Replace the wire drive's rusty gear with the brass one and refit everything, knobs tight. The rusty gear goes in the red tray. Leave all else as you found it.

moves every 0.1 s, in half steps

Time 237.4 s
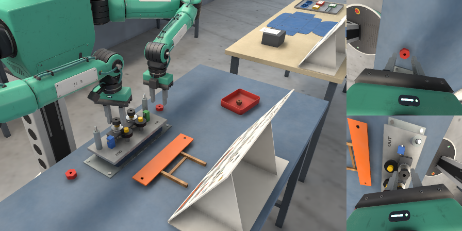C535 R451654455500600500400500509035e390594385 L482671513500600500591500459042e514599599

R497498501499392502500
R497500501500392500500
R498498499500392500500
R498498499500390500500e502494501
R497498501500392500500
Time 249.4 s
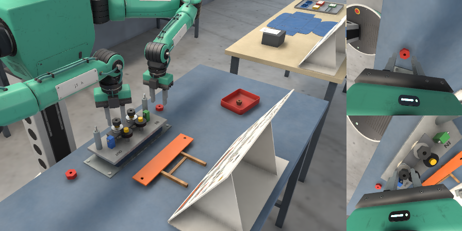C535 R451655455500600500594500535035e390597385 L482672513500600500591500459042e514599599

R498498499500388500500
R497498501500388500500
R497498501498388499500e502494501
R497498501498388499500
R498498499497388501500
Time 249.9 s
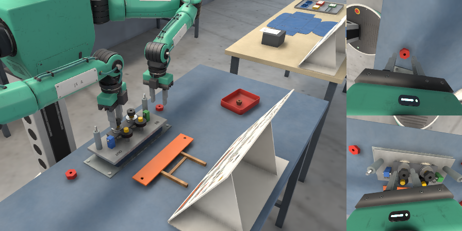C535 R451654455500600500519500598035e390596385 L482671513500600500591500459042e514598599

R498498499499390502500
R497498501500390500500e500496500
R497498501500388500500
R498498499498388499500
R498500499498388499500
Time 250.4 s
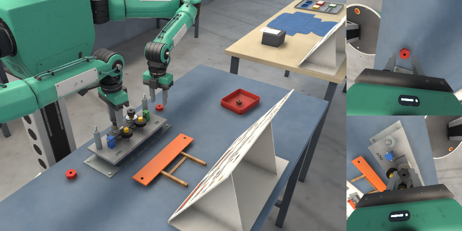C535 R451654455500600500427500568035e390595385 L482671513500600500591500459042e514598599

R497500501499388502500e502494501 Le501502498
R497498501499388502500
R498498499498390499500
R498498499498390499500
R497498501500388500500e502494501
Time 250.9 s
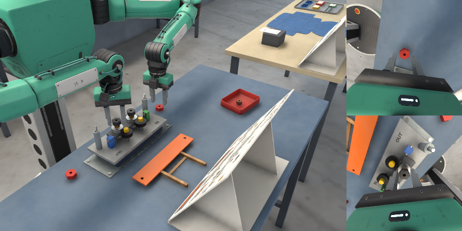C535 R451655455500600500401500484035e391595385 L482671513500600500591500459042e514599599

R497498501500388500500
R498498499500388500500
R498498499500388500500
R497498501500388500500e502498501
R497498501498388499500
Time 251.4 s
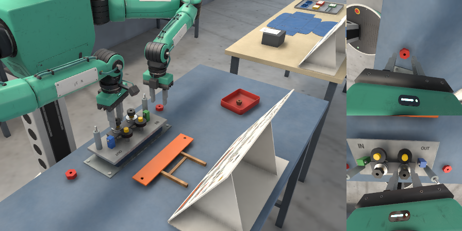C535 R451654455500600500472500404035e390594385 L482671513500600500591500459042e514599599

R497498501498396499500
R497500501500434500500
hold
R498498499500496500500
R498498499500500500481
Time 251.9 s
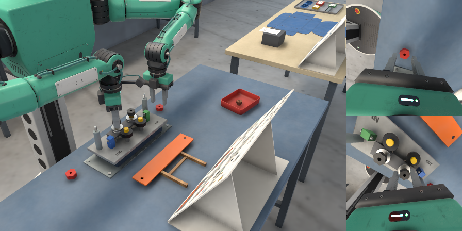C535 R451655455500600500522500402035e390594385 L482671513500600500591500459042e514599599

hold
hold
hold
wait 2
R497500501500546500500e503500499
R497500501500590500500
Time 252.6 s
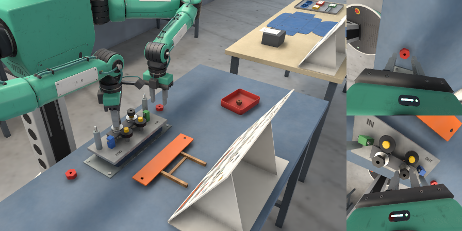C535 R451654455500600500500500400027e391593385 L482671513500600500591500459042e514599599

R497500501500610500500e501502498
R497500501501612498500
R497500501501612498500
R497500501503610499500e500502500
R497500501503612499500
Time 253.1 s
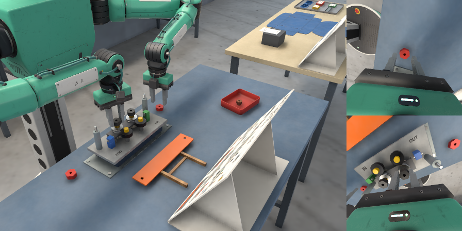C535 R451655455500600500415500447027e391594385 L482671513500600500591500459042e514599599

R497500501501612498500
R497500501501612498500
R497500501501612498500e500504500
R499500502501612498500
R499500502501612496500
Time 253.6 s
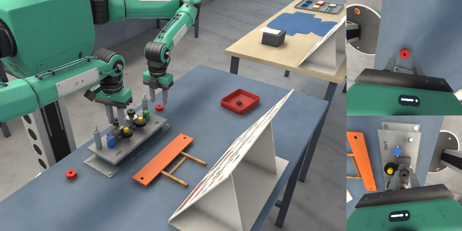C535 R450655455499600500411499545027e391594385 L482671513500600500591500459042e514599599

R499500502501612496500e498506499
R499500502501612498500
R499500502501612498500
R499500502501612498500e500502500
R499500502501610498500
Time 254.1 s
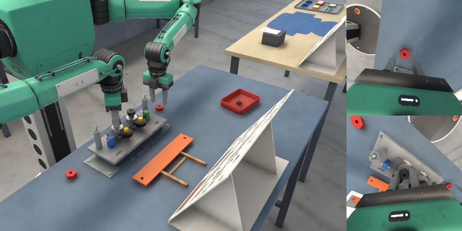C535 R450655455499600500491500600027e391595385 L482671513500600500591500459042e514599599

R499500502499610497500
R499500502499612497500
R500500500499612497500e500504500
R500500500499612497500
R500500500499612497500
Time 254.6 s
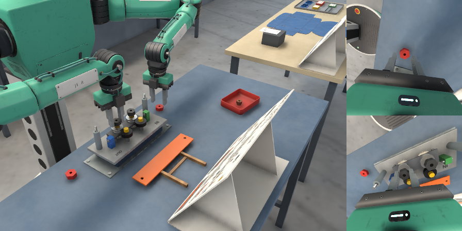C535 R450655455499600500580500560027e390596385 L482671513500600500591500459042e514599599

R498500499501612498500e501506503
R498500499501612498500
R498500499501612498500
R498500499501604498514e498506499
R498500499499566497508
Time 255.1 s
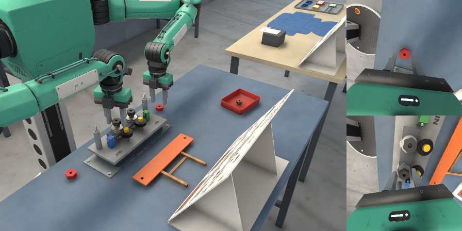C535 R451655455500600500595500469041e390598385 L482671513500600500591500459042e514599599

R497498501499526497500
R497498501500504500500
hold
hold
hold
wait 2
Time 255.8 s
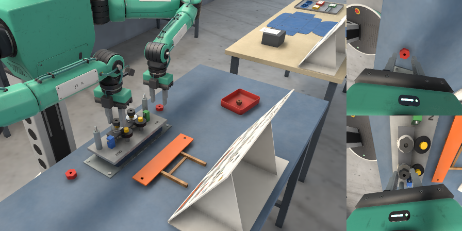C535 R451655455500600500593500464035e390598385 L482671513500600500591500459042e514599599

R497498501500456500500
R497498501500410500500
R497498501500390500500e500496500
R498498499500388500500
R498498499498388499500
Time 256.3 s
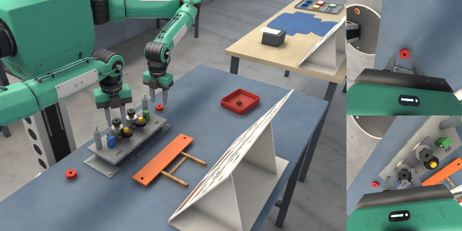C535 R451655455500600500590500544035e390597385 L482671513500600500591500459042e514599599

R498500499498388499500e502492501
R497498501499388502500
R497498501499390502500
R497498501500390500500
R498498499500388500500
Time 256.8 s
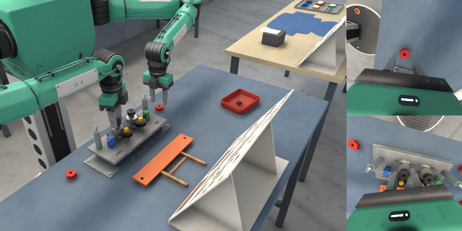C535 R450655455500600500510500600035e390596385 L482671513500600500591500459042e514599599

R498498499500388500500e503494503
R498500499498388499500
R497500501498388499500
R497500501499388502500
R497498501499388502500e504492501
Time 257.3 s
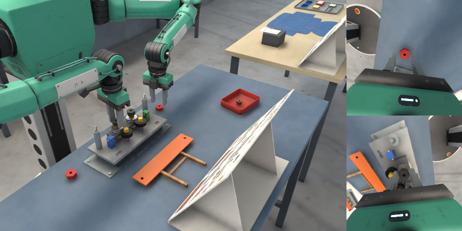C535 R451655455500600500420499560035e390596385 L482671513500600500591500459042e514599599

R498498499500390500500
R498496499498390499500
R497496501500388500500
R497498501500388500500e500494500
R498500499500388500500
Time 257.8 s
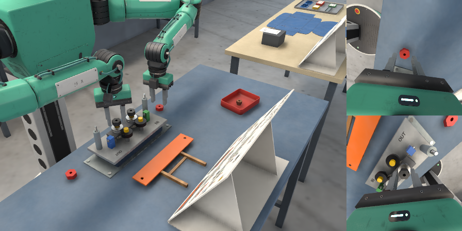C535 R451655455500600500407500464035e390594385 L482671513500600500591500459042e514599599

R498500499498388499500
R497500501500388500500
R497498501500388500500
R498498499500390500500e502496501
R498498499498390499500
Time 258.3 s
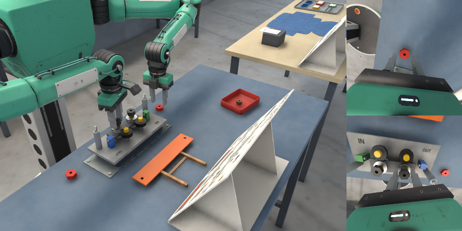C535 R451655455500600500481500402035e390594385 L482671513500600500591500459042e514599599

R497498501498396499500
R497500501500432500500
hold
hold
R497498501500500500480
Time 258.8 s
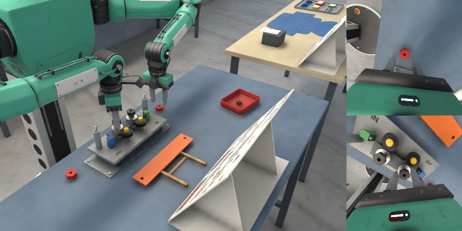C535 R451655455500600500521500402035e390594385 L482671513500600500591500459042e514599599

hold
hold
hold
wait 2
R497498501500544500500e500494500
R497498501500588500500
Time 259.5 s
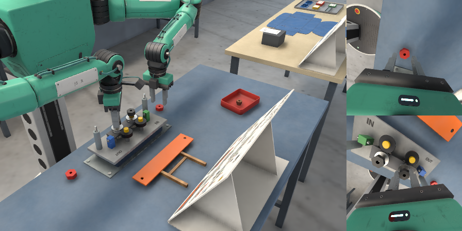C535 R451655455500600500501500400027e391593385 L482671513500600500591500459042e514599599

R497498501500606500500
R497498501501606498500
R497498501501606498500
R497498501501608498500e501498498
R497498501501608498500
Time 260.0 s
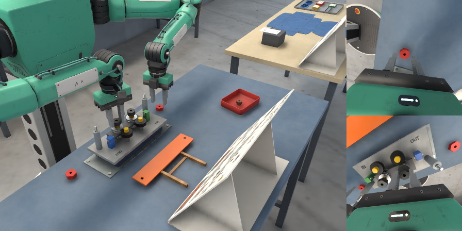C535 R451655455500600500418500443027e391594385 L482671513500600500591500459042e514599599

R497498501501606498500
R497498501501606498500
R497498501501608498500e500502500
R499498502501608498500
R499498502501606498500
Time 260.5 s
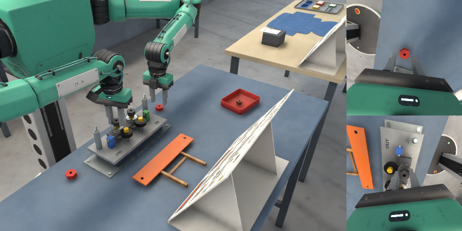C535 R450655455499600500407499536027e391594385 L482671513500600500591500459042e514599599

R499498502501606496500
R499498502501608496500e498502499
R499498502501608498500
R499498502501608498500
R499498502501606498500
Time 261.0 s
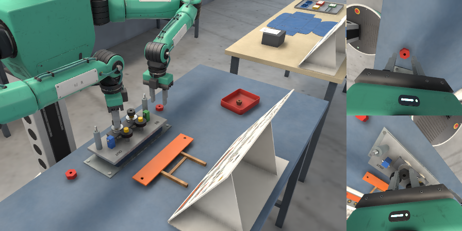C535 R450655455500600500478500598027e390596385 L482671513500600500591500459042e514599599

R499498502501606498500e500500500
R499498502501608498500
R499498502501608498500
R500498500501606498500
R500498500501604498500
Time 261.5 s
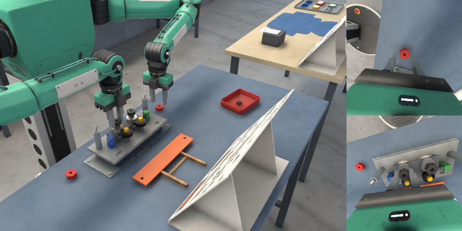C535 R450655455500600500568500573027e390597385 L482671513500600500591500459042e514599599

R500498500501598498500e500500500
R498498499501586498500
R498498499501562498500
R498498499501540498500
R498498499501530498500
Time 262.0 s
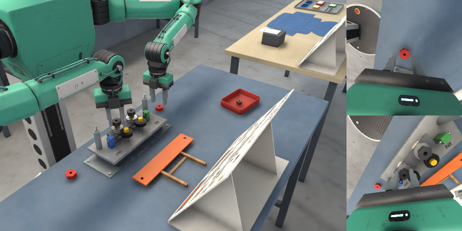C535 R451655455500600500597500525028e390597385 L482671513500600500591500459042e514599599

R497498501501528498500
R497498501500520500500
hold
hold
R498498499500504500515
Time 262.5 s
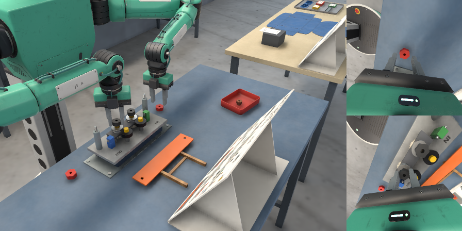C535 R450655455500600500599500515028e390598385 L482671513500600500591500459042e514599599

R498498499500504500508
hold
hold
R497496501
R497484501
R497470501
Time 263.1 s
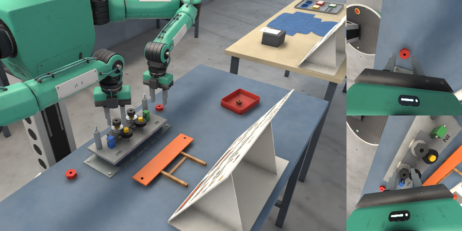C535 R450654455500600500599500513036e390597385 L482671513500600500591500459042e514599599

R500454500
R505446497500496500532
R527458488500482500500
R552478477500464500500
R566492472500434500500e528496516
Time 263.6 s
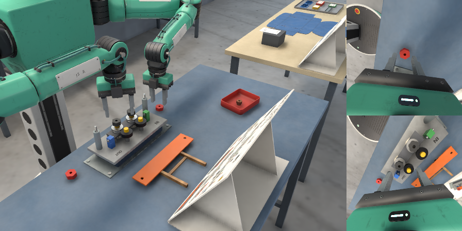C535 R457644453500600500597500526068e392592386 L482671513500600500591500459042e514599599

R570498468500408500500e527494515
R569500470498394499500
R569502470498392499500
R569506470500392500500
R565518471500392500500
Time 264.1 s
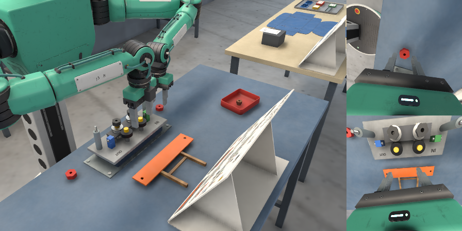C535 R476645445499600500538500592068e400593391 L482671513500600500591500459042e514599599

R558532473501392498500e529516520
R550546477501392498500e527516520
R540558482499392497500
R530570487498394499500
R520576492498404499500
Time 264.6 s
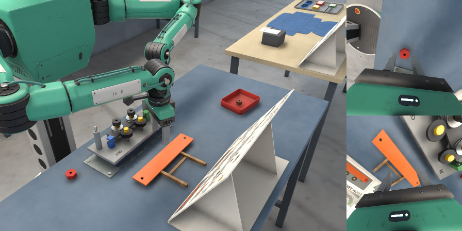C535 R489658439499600500445499583068e407599396 L482671513500600500591500459042e514599599

R510578495501420498500
R503560497501452498500
R499536497499482497500
R497516501498496499500
R497510501e503498503
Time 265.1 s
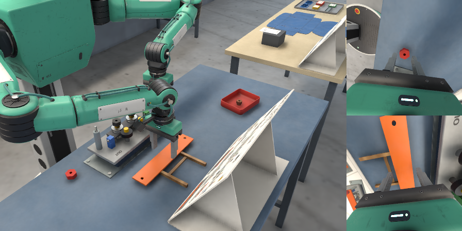C535 R491671438500600500417500556068e408606397 L482671513500600500591500459042e514599599

Re503498503
hold
hold
hold
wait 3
R498512499
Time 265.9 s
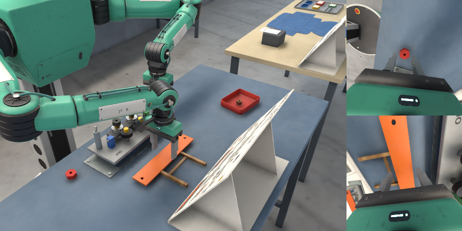C535 R491672438500600500417500556068e408605397 L482671513500600500591500459042e514599599

R501524498
R501530498
R498524499501500498500
R496514501
hold
